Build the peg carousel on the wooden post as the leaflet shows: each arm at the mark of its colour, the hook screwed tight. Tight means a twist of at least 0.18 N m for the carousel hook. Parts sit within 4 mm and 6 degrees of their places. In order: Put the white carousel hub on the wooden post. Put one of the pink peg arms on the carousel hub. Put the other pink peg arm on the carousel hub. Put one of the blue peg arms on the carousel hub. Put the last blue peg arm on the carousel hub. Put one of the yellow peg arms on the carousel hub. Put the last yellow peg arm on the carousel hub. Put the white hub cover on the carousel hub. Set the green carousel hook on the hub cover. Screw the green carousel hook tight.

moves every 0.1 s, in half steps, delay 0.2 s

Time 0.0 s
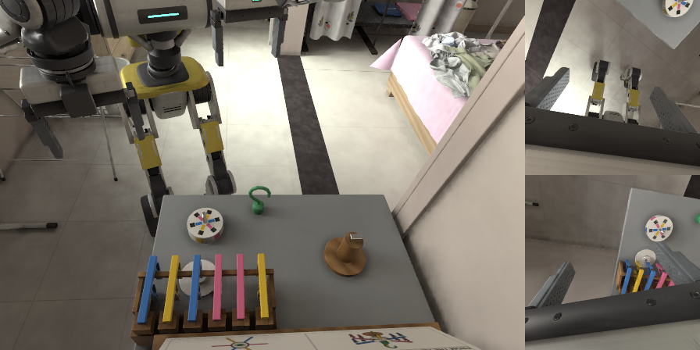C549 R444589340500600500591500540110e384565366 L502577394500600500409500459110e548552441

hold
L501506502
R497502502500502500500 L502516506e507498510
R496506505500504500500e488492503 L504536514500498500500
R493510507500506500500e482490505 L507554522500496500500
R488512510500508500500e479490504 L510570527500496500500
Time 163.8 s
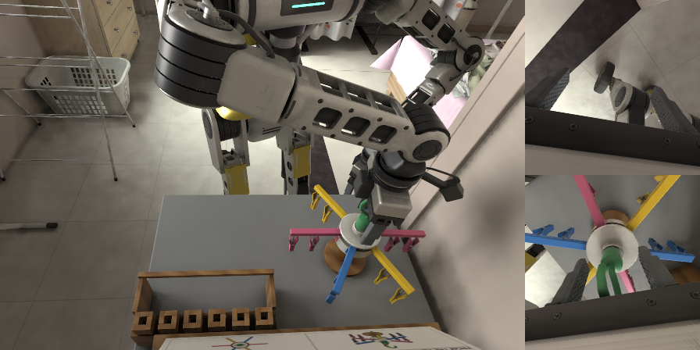C549 R557618325500600500485500401068e488543327 L597694410500600500423500436110e640588439

R500500500500396500500
R498500501500396500500
R500500500500396500500e500502500
R500500500500396500500
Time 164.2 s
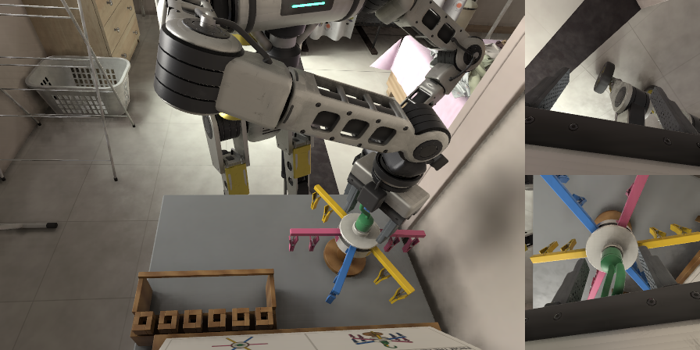C549 R558618325500600500558500418068e488545326 L597694410500600500423500436110e640588439

R502498499500398500500
R500500500500398500500
R500500500500396500500
R500502500500396500500
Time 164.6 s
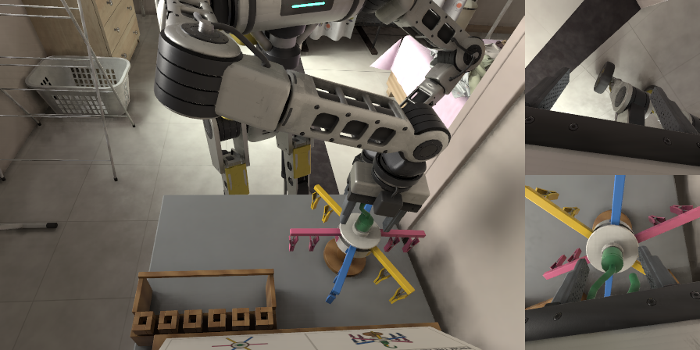C549 R558618325500600500598500482068e487546326 L597694410500600500423500436110e640588439

R500500500500396500500
R500500500500396500495
R500500500500396500500e500500500
R500500500500404500500
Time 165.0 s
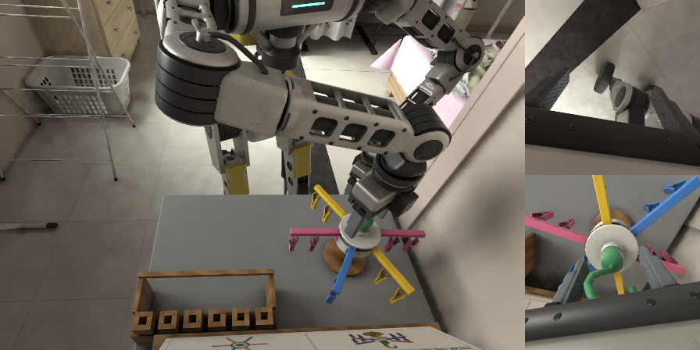C549 R558618325500600500584500555068e487549326 L597694410500600500423500436110e640588439

R500500500500440500495
R500502500500478500500
hold
hold
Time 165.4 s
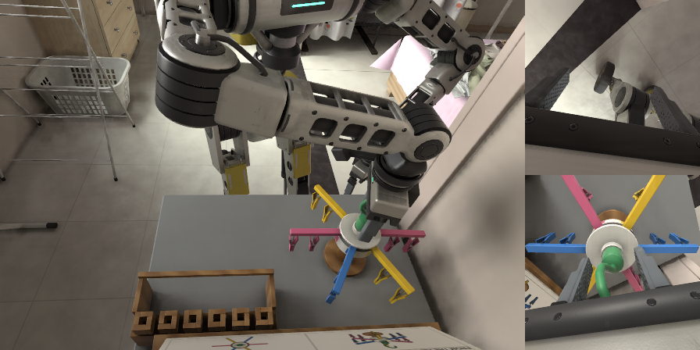C549 R558618325500600500525500597058e487549326 L597694410500600500423500436110e639588439

hold
hold
R500500500500500500495
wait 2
R500500500500500500495
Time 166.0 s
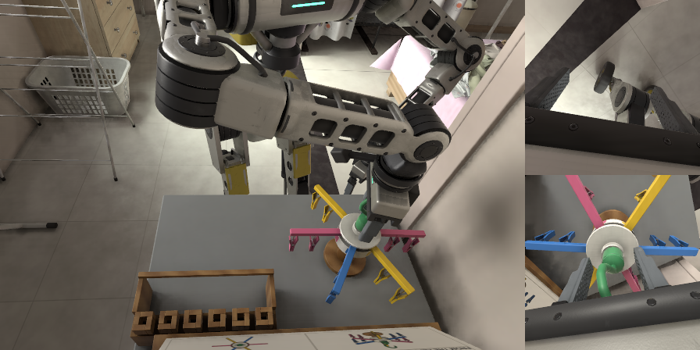C549 R558618325500600500523500597053e487549326 L597694410500600500423500436110e639588439

hold
R500500500500500500495
hold
R500500500500500500495
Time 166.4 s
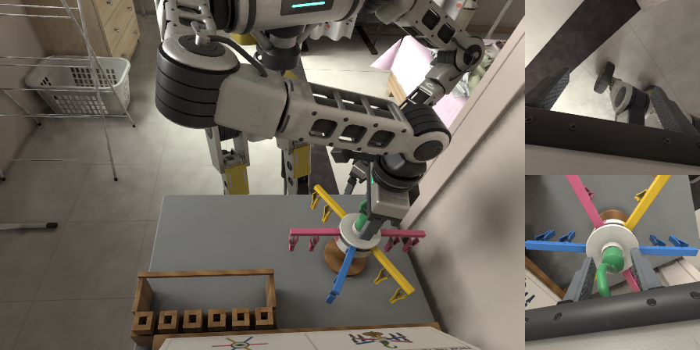C549 R558618325500600500523500597048e487549326 L597694410500600500423500436110e639588438

hold
R500500500500500500495
hold
R500500500500500500495
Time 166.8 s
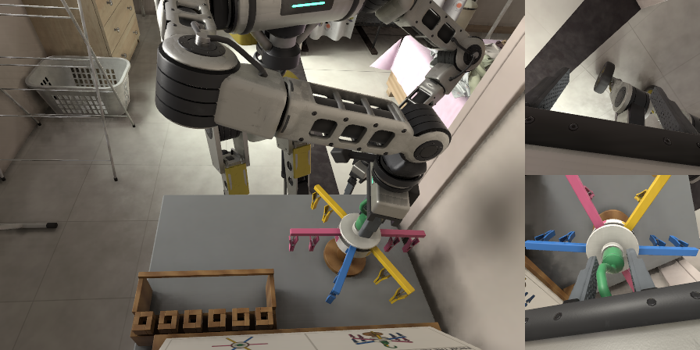C549 R558618325500600500523500597038e487549326 L597694410500600500423500436110e639588439

hold
R500500500500500500495
hold
hold
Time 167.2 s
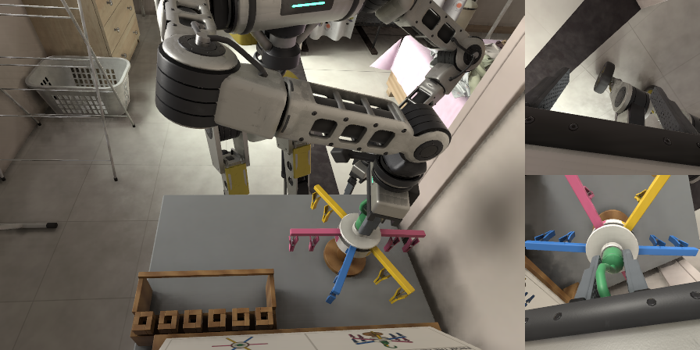C549 R558618325500600500523500597027e487549326 L597694410500600500423500436110e639588439

hold
R500500500500500500495
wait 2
R500500500500522500500
R500500500500544500500
R500500500500552500500
R500500500500548500500
R500502500500530500500
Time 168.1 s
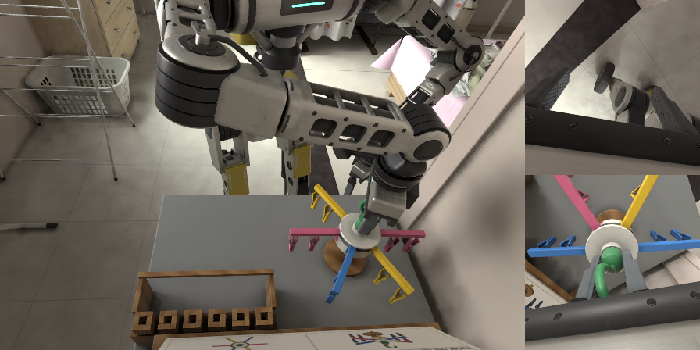C549 R558618326500600500538500592026e487549326 L597694410500600500423500436110e639588439

hold
hold
R500500500500520500500
R500500500500542500500
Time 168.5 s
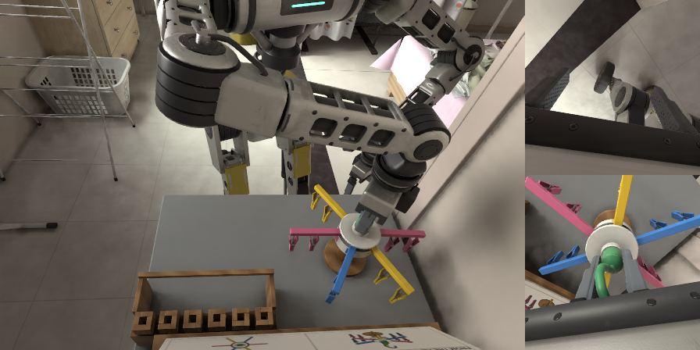C549 R558618326500600500559500581026e487549326 L597694410500600500423500436110e639588439

R500500500500552500500
R500500500500548500500e498492501
R500500500500530500500
hold
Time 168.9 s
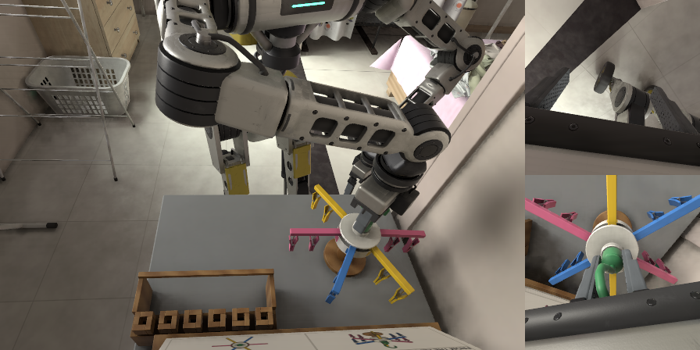C549 R558618326500600500577500564026e487549326 L597694410500600500423500436110e639588438

hold
R500500500500520500500
R500500500500542500500
R500500500500552500500
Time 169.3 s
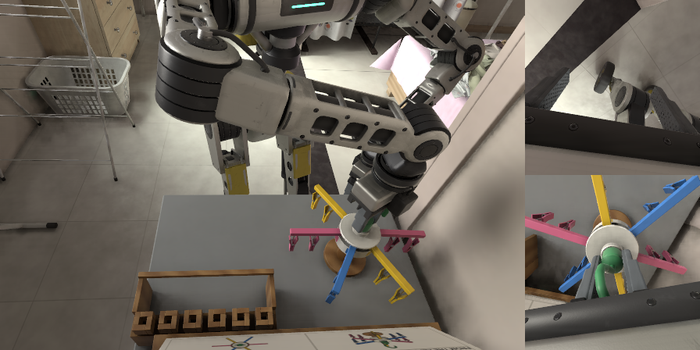C549 R558618326500600500585500553026e487548326 L597694410500600500423500436110e640588439

R500500500500548500500
R500500500500530500500
hold
hold
